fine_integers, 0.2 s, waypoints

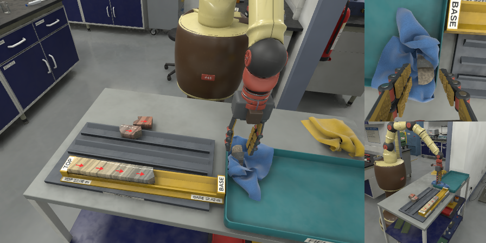R 641 120 91, 0 0 -100, 12 -99 0, 52. Base. Camera 1110 5 583, -74 -9 -67, -15 99 3
64064,12002,9119,31360,1837,-72,5188,0,0,0

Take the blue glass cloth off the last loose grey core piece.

63964,11937,6819,31405,1753,75,5188,-33,-19,0
